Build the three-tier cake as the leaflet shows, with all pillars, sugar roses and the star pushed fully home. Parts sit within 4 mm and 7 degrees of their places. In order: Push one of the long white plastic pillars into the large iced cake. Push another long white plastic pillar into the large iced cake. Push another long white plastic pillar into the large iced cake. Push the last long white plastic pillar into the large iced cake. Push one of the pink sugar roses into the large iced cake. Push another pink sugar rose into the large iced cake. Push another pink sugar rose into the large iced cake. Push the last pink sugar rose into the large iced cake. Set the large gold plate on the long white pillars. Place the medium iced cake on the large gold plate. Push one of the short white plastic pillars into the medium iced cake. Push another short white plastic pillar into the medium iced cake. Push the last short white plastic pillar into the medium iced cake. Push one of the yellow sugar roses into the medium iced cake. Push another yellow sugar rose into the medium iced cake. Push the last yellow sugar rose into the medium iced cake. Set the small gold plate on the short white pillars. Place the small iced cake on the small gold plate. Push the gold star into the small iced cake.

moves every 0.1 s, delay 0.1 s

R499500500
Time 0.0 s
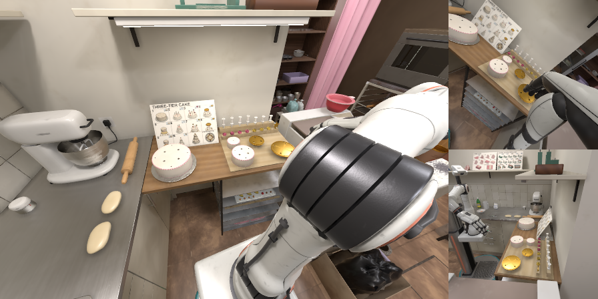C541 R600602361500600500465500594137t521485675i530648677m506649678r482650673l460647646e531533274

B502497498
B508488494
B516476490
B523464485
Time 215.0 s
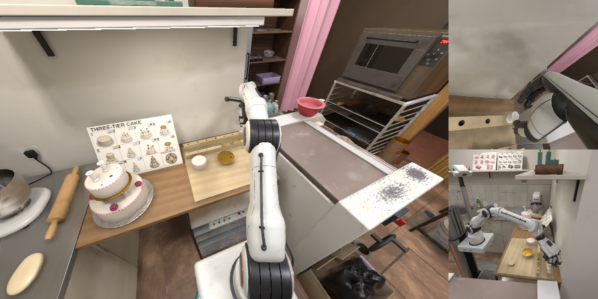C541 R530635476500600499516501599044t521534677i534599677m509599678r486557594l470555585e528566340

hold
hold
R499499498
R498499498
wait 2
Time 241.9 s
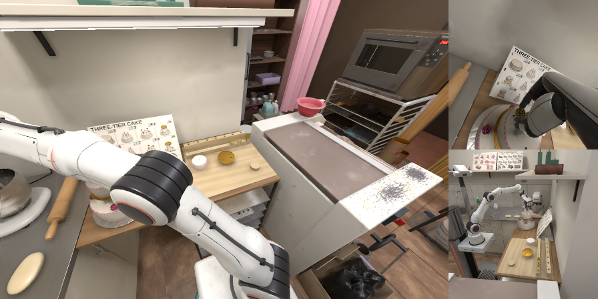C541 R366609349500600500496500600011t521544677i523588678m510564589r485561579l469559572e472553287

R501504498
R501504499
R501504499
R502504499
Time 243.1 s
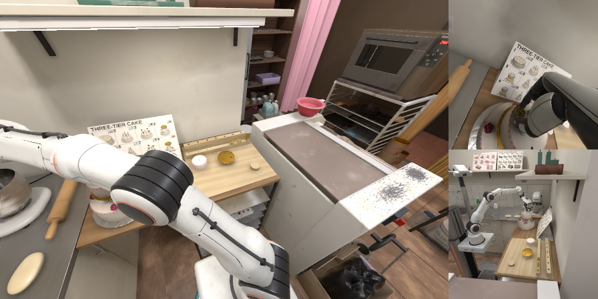C541 R366615348500600500496500600011t521544677i523588678m510564589r485561579l469559572e473553286

hold
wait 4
Rt501506499i500495499
Rt500501500i500499500
Rt500499500i500501500
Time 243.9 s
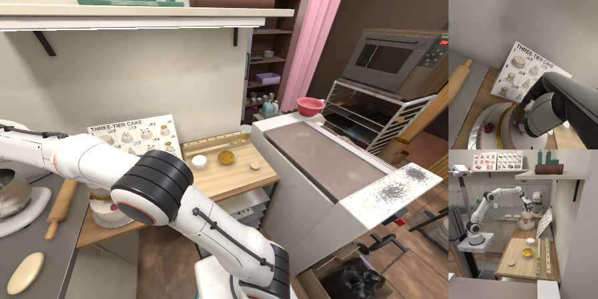C541 R366615349500600500496500600012t522543677i522588678m510564589r485561579l469559572e473553286

Rt500499500i500501500
Rt500498500i500502500
Rt500498500i500502500
Rt500493500i500507500m500500503r500499502l500499502
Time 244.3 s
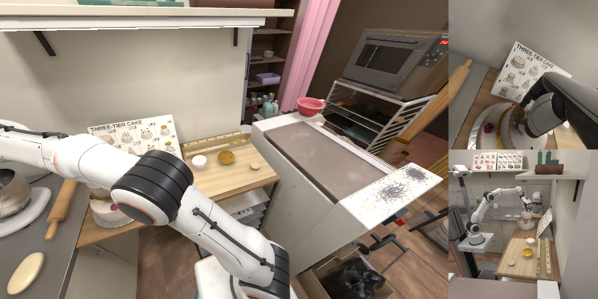C541 R366615349500600500496500600015t521541677i522590678m510564589r485561579l469559572e473553286

Rt500491499i499508499m500495506r501495505l501497507
Rt500492499m500499506r500498509l501498505
Rt500497500i499503500m499500509r500499505l502497505
R501496500t500501500m499500509r500500503l501499506
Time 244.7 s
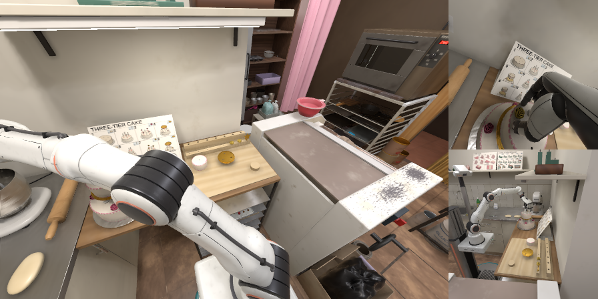C541 R366615349500600500496500600027t521532676i522598677m510562595r486557586l469556578e473553286

R502490500m500500503r500500503
R502481499m500500503r500500503l500501504
R502470498m500500503r500500503
R505464500m500500503r500500503
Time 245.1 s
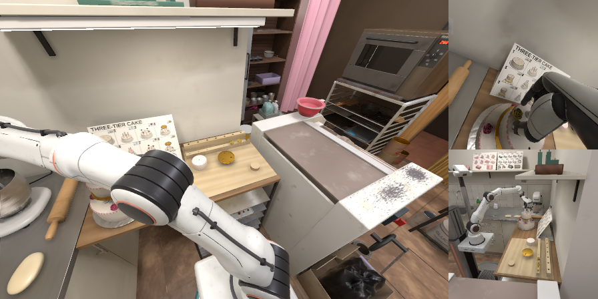C541 R366610349499600500497500600026t521534676i521600678m509562602r486557590l469556584e473553286

R513462507500499500500m500500503r500500503l501500501
R523466515500498500500
R535476522500496500500
R543487527500495500500
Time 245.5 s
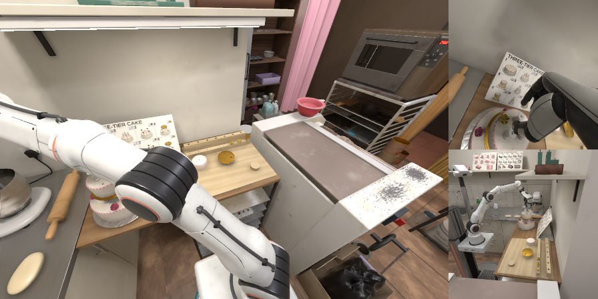C541 R373595353499600501494499600025t521534676i521599678m509561605r486557593l470556585e480548287

R546496528500495500500
R545501528500495500500
R546503529500495500500
R546505530500496500500
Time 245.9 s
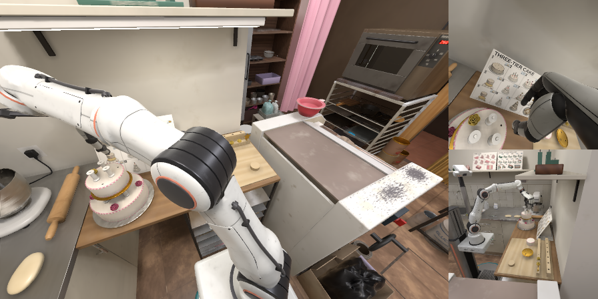C541 R392594366499600500486500599025t521534676i521599678m509561605r486557593l470556585e496539287

R545507530501496500500
R545510530501495500500
R544511529501495500500
R545512529501496499500
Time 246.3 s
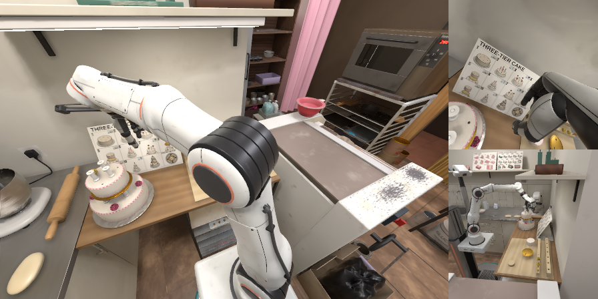C541 R411598380499600500478500598025t521534676i521599678m509561605r486557593l470556585e508536286

R546511528500496499500
R545511527500496500500
R545512528501495500500
R542512528501495500500
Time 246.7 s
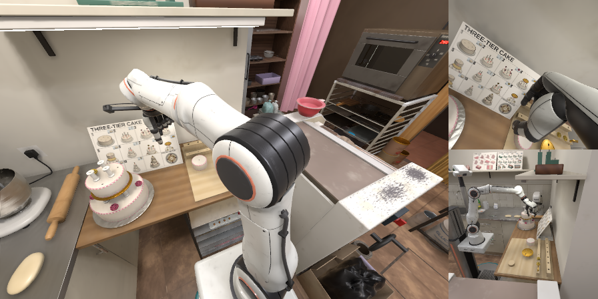C541 R431604392500600499471501596025t521534676i521599678m509561605r486557593l470556585e515534285

R541511528501496500500
R542512529501496500500
R542515528500495500500
R542516528500495500500
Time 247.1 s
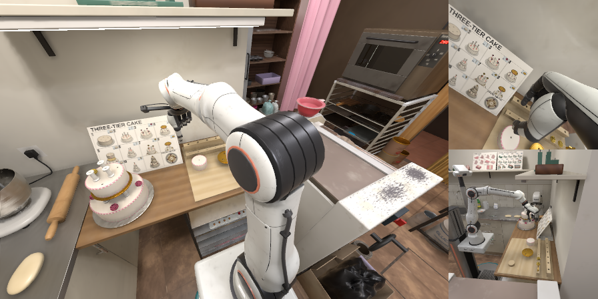C541 R448610405500600500463500593025t521534676i521599678m509561605r486557593l470556585e517535288

R544516529501496500500
R544515528501496500500
R544517526501496500500
R544518525501495500500
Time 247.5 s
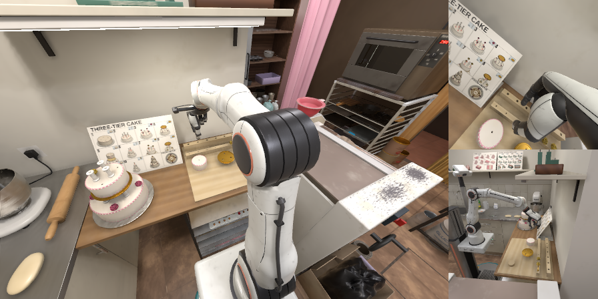C541 R467617418500600499457500590025t521534676i521599678m509561605r486557593l470556585e519536295

R544520525501495500500
R542521525501496500500
R542523526500496499500
R541522526500495499500
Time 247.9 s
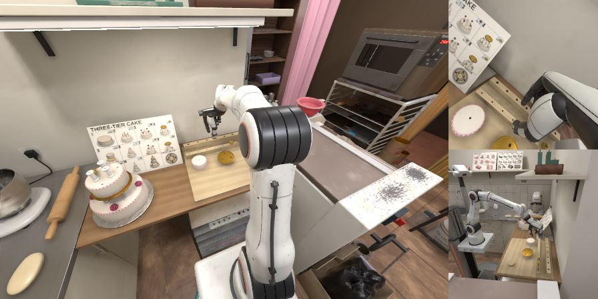C541 R485627430500600500450500586025t521534676i521599678m509561605r486557593l470556585e522540306

R539521524501495500500
R537521523501496500500
R534521522501496500500
R530521521501497500500
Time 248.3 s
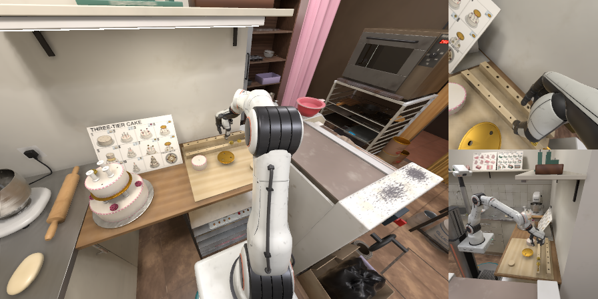C541 R502637441500600499443501582025t521534676i521599678m509561605r486557593l470556585e527547318

R526520517501498500500
R518517511
R510512506
R504507502
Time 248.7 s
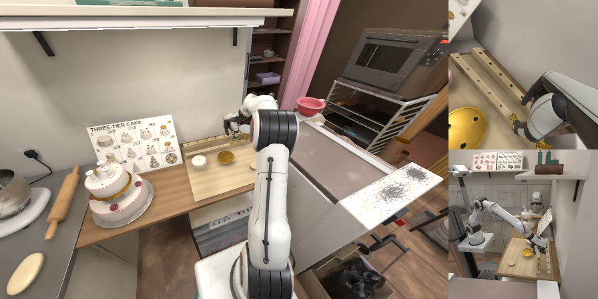C541 R512645448500600499441500581025t521534676i521599678m509561605r486557593l470556585e530552326

hold
hold
R500499499
hold
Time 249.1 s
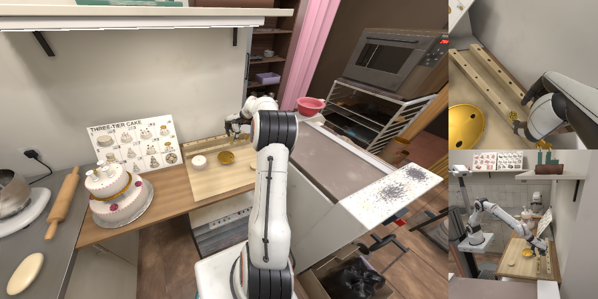C541 R512647448500600500441500581025t521534676i521599678m509561605r486557593l470556585e530552326

hold
hold
R499499498
hold
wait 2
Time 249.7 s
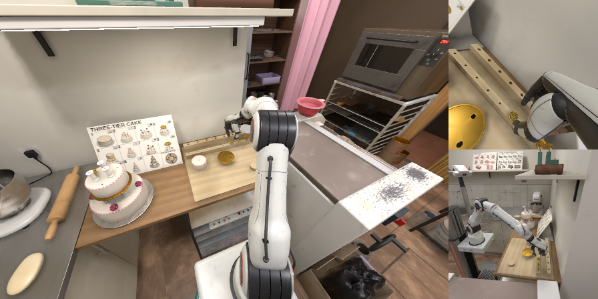C541 R512647448500600500441500581025t521534676i521599678m509561605r486557593l470556585e530552326

R500505499
R500512498
R499518498
R499519499
R499516499
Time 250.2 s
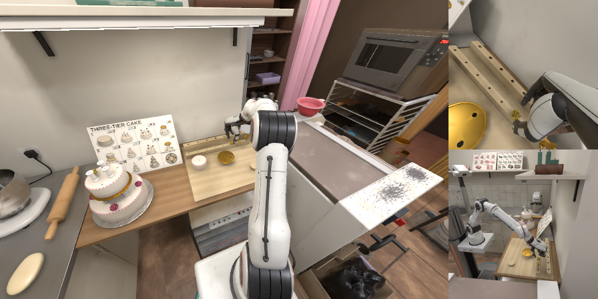C541 R512653448500600500441500581025t521534676i521599678m509561605r486557593l470556585e530554328

R500510499
hold
hold
R500499500
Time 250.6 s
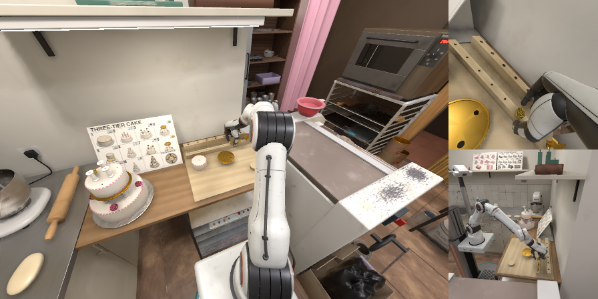C541 R512657448500600500441500581025t521534676i521599678m509561605r486557593l470556585e530554328

hold
R500499499t500502500i500497500
Rt500504500i500495500
Ri500495500
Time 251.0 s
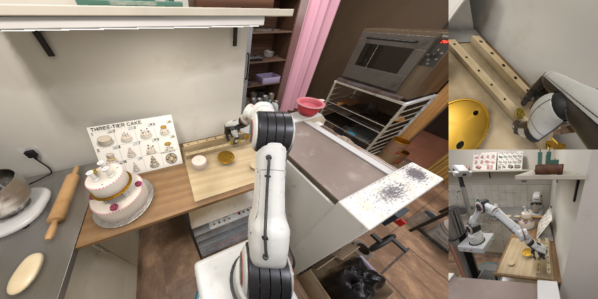C541 R512657448500600500441500581024t521535676i521598678m509561605r486557593l470556585e530554328

Rt500503500i500494500
Rt500503500i500494500
Rt500503500i500494500
Rt500503500i501494500
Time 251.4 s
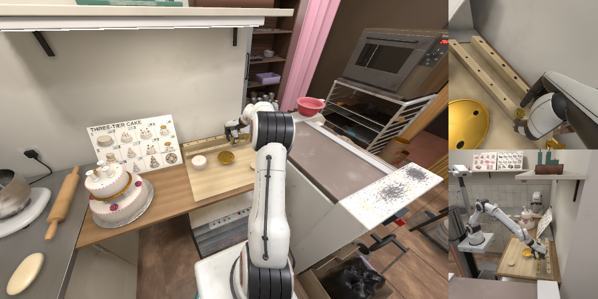C541 R512657448500600500441500581016t522539676i522591678m509561605r486557593l470556585e530554328

Rt500503500i501494500
Rt500504500i501494500
Rt500502500i500497499m500500499l500500499
Rt500506498i500494497m500500496r500501497l500500497
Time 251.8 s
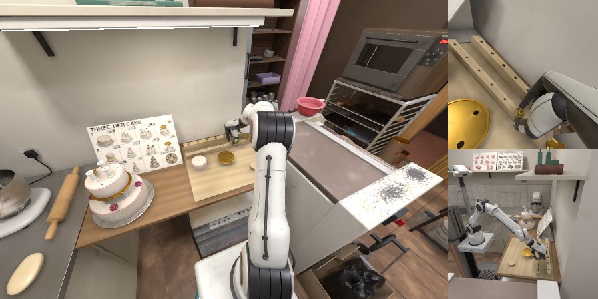C541 R512656448500600500441500581012t522541677i523586679m509561605r486557593l470556585e530554328

Rt500507498i500493497m500499495r500500496l501500496
Rt501509498i501492498m500500495r500500496l501501496
Rm500500495r500500496l501501496
R500498499m500500495r500500496l501501497
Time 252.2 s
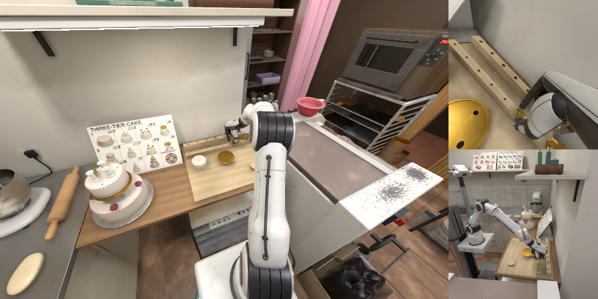C541 R512657448500600500441500581011t522541676i522586678m509561600r486557589l470556580e530554328

R501492499m500500496r500501496l500501497
R501485498m500500496r500501496l500501497
R500474497m500500496r500501496l500501497
R496465494m500500496r499501496l500501497
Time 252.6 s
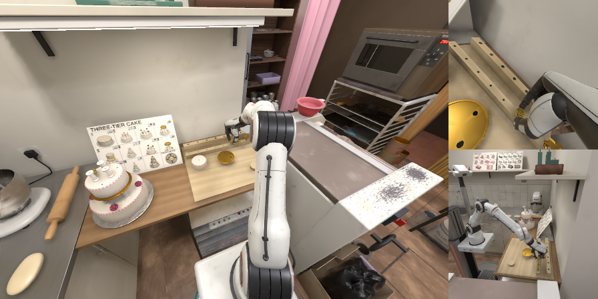C541 R512652448500600500441500581011t522542676i522586678m510562594r486558584l470558576e530553326

R487461486500498500500m500501496l500501497
R477464477499494500500r499502498
R471471470499491500500m500502498r500502498
R469477467499489500500
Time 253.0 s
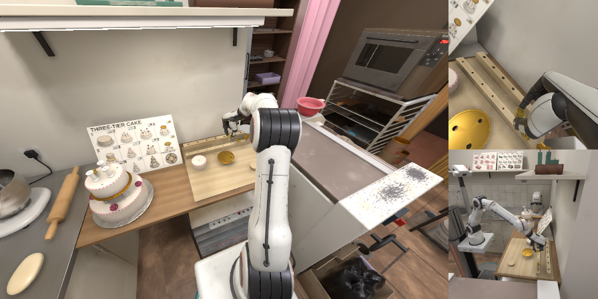C541 R505637441500600501437500577012t522542676i522586678m510563590r486560580l469559573e527546317

R467480465499489500500
R467479465499489500500
R467480464499488500500
R466482461499488501500
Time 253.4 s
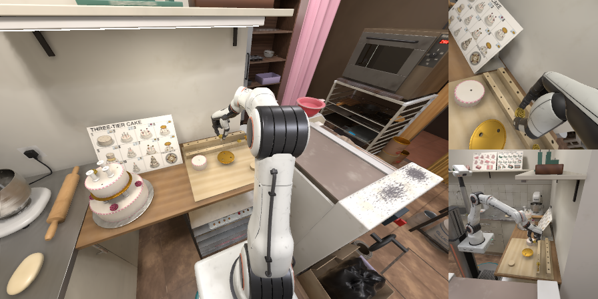C541 R491628426501600501425500566012t522542676i522586678m510564589r486560580l469559572e524540306

R465484461499488501500
R462484461498488500500
R462486460498488500500
R463488460499488501500
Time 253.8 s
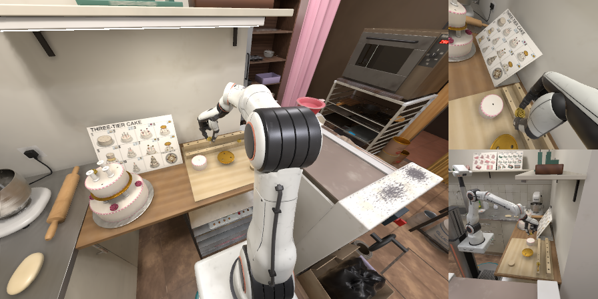C541 R475621410501600501414500552012t522542676i522586678m510564589r486560580l469559572e522536295

R464489461499488501500
R465489463499488501500
R463489464498488501500
R462489464498489500500
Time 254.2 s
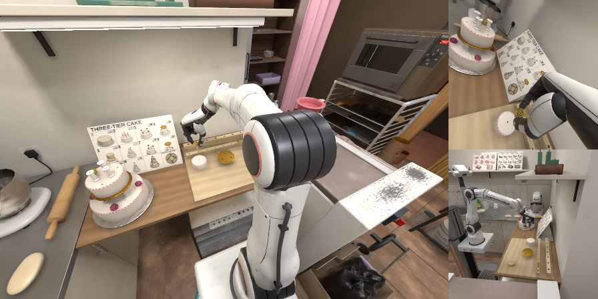C541 R460616393501600502407500536012t522542676i522586678m510564589r486560580l469559572e521534288

R463489463499489500500
R464489462499488501500
R462489462499488501500
R461489463499489501500
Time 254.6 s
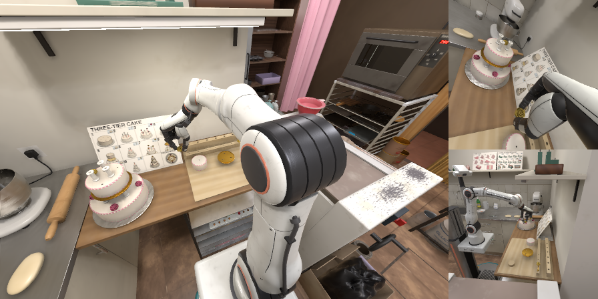C541 R443612377501600501402501519012t522542676i522586678m510564589r486560580l469559572e520533283

R462489463499489501500
R463489464499488501500
R462490466499488501500
R459491467499489501500
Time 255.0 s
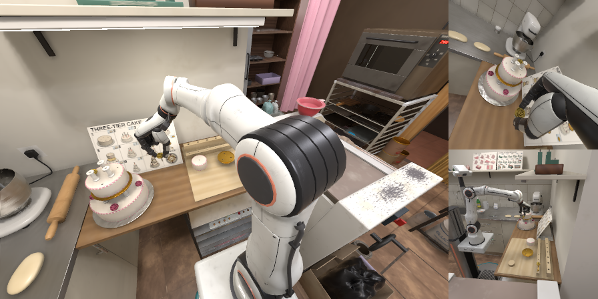C541 R426607362501600501400501502012t522542676i522586678m510564589r486560580l469559572e518534282

R459491467499489501500
R459490466499489502500
R457490469499489502500
R455490472499489501500
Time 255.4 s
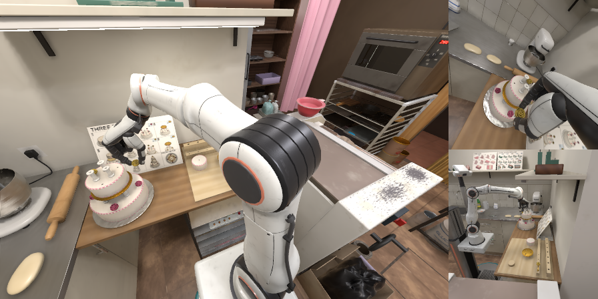C541 R408603347501600501401501485012t522542676i522586678m510564589r486560580l469559572e512535285

R456493476499489501500
R460495480499490501500
R466498487500493502500
R471501492500496502500
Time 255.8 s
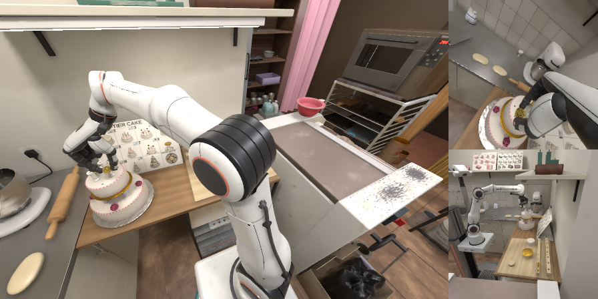C541 R389600337502600501405502470012t522542676i522586678m510564589r486560580l469559572e500539290

R480507496
R490512499
R497511500
R501508500
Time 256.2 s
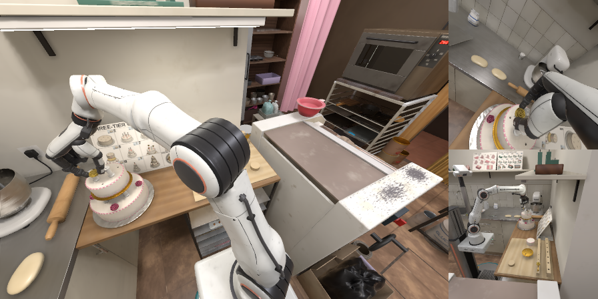C541 R381604336501600501405501467012t522542676i522586678m510564589r486560580l469559572e496541292

hold
hold
hold
hold
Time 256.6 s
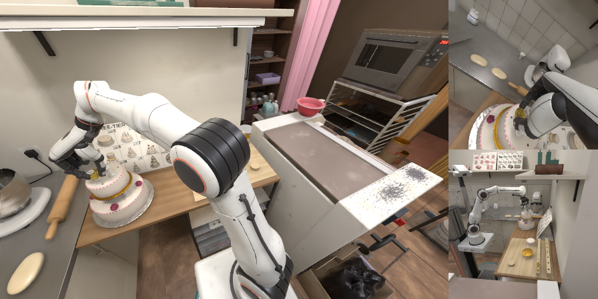C541 R381606336500600501405500468012t522542676i522586678m510564589r486560580l469559572e496541292

hold
R502499500
hold
hold
R502499499
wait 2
R502500498
R503502497
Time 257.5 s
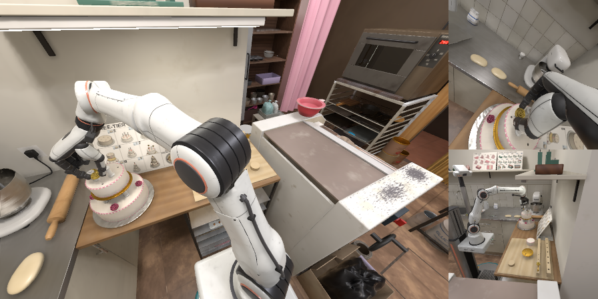C541 R382606336500600501405500468012t522542676i522586678m510564589r486560580l469559572e496541292

R503504497
R503504498
R502503499
R501502500
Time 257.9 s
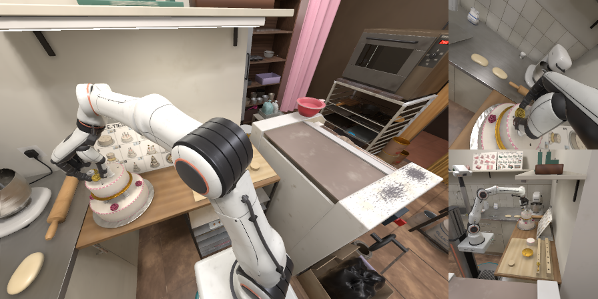C541 R382608335500600501405500468012t522542676i522586678m510564589r486560580l469559572e497540292

R501502500
R501502500
R501502499
R502503499
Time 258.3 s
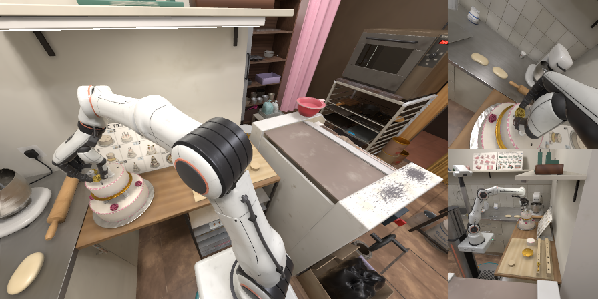C541 R382609335500600501405500468012t522542676i522586678m510564589r486560580l469559572e496541292

R502504498
R502504499
R502503499
R502503499
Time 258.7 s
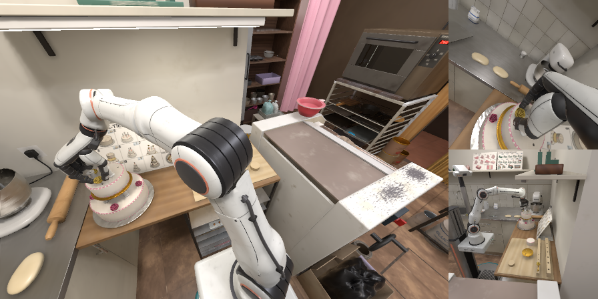C541 R382611335500600501405500468012t522542676i522586678m510564589r486560580l469559572e497540292

R502503499
R502504499
R501504499
R501504500
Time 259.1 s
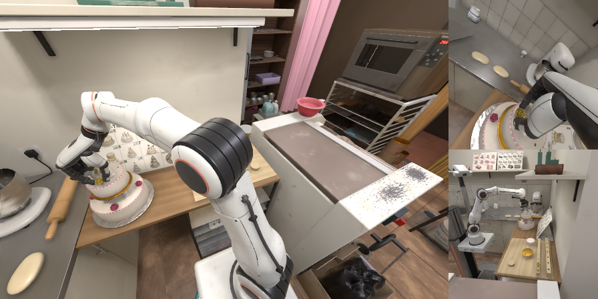C541 R382613335500600501405500468012t522542676i522586678m510564589r486560580l469559572e497540292

R502504499
R502504499
hold
hold
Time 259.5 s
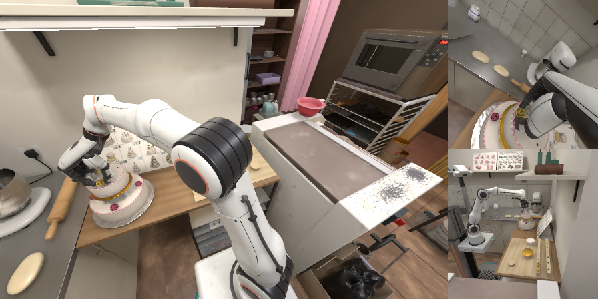C541 R382615335500600501405500468012t521542676i522586678m510564589r486560580l469559572e496541292

hold
Rt500504499i500496499
R501500499t500499500i500499500
Ri500501500
Rt500499500i500502500
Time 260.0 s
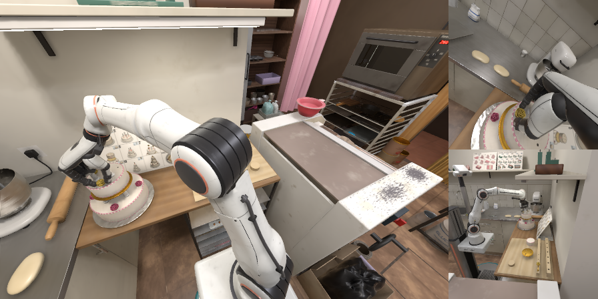C541 R382615335500600501405500468015t521540677i522587678m510564589r486560580l469559572e496541292

Rt501498500i500503500
Rt501497500i500503500
Rt500492500i499512500m500497504r500500504l500500503
Rt500494500i499514499m500499505r500498505l500498504
Rt500498500i499513499m499499511r500496506l501497508
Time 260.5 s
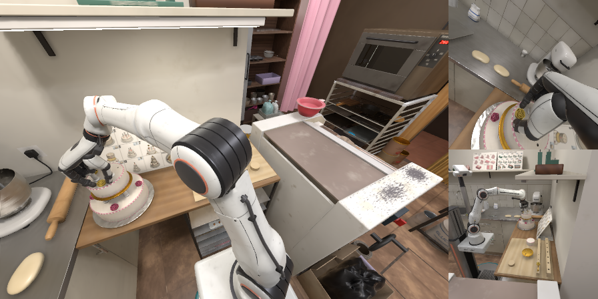C541 R382615335500600501405500468023t521534677i522595678m510562591r486560582l469559574e496541292

Ri500505500m499499510r500498509l501497508
R502495500i500498500m499500508r500499504l500499503
R502488500i500495500r500500503l500500503
R505479500i500496500m500501503r500500503l501500503
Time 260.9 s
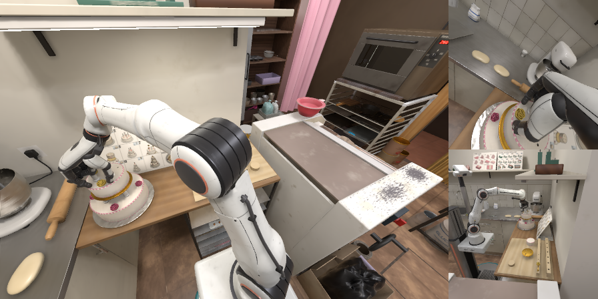C541 R382614335500600501405500468027t521534677i521602678m509562603r486557590l469556581e497540292

R511472500l501500503
R523474503499501500500m500500502r500500503
R535483509499504500500
R543494516500507500500
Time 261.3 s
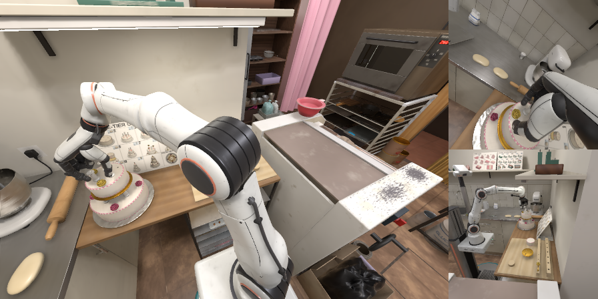C541 R389604336500600500405500469026t521534677i521600678m509562605r486557593l470556585e504537289

R545502521500508500500
R546507525500509499500
R546509527500509499500
R546509528500508499500
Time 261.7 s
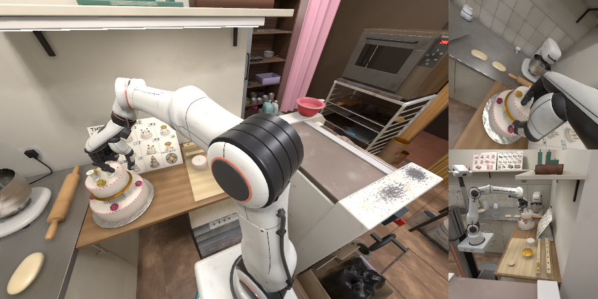C541 R408606346499600500402499481026t521534677i522600678m509562605r486557594l470556585e514534284

R546509531500508499500
R544509533500508498500
R541510532500508498500
R541510532500509499500
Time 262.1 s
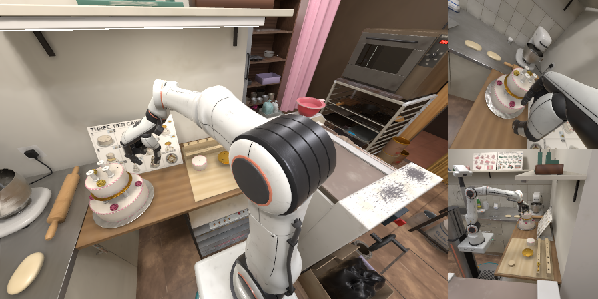C541 R426610359499600500400499494026t521534677i522600678m509562605r486557594l470556585e519534283

R540510533500509499500
R540510534501509499500
R541510533501508498500
R543509534500508498500
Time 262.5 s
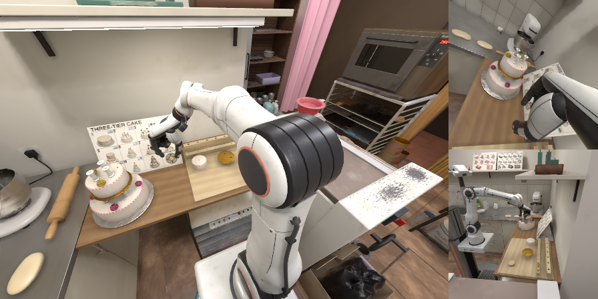C541 R444614374499600500400499507026t521534677i522600678m509562605r486557594l470556585e521534285

R543509534500508499500
R543511535501509499500
R540511534501509499500
R540511536501509499500
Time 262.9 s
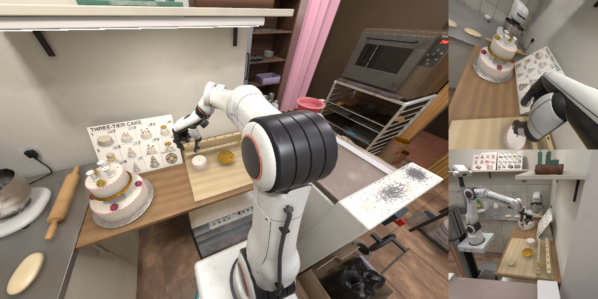C541 R462619389499600500402499520026t521534677i522600678m509562605r486557594l470556585e522535291

R539511538501508499500
R540512539501508499500
R539512538501508499500
R539511536501509499500
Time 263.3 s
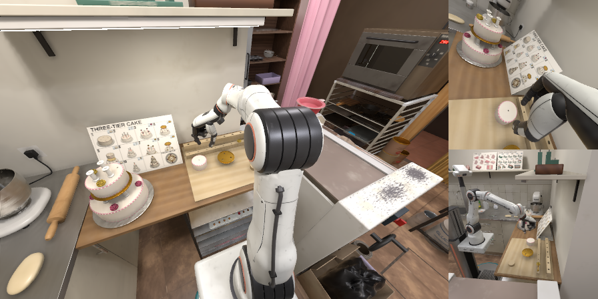C541 R479624406499600499405499532026t521534677i522600678m509562605r486557594l470556585e524538302

R537511533501509499500
R535512534501508499500
R535512538501508499500
R536512539501509499500
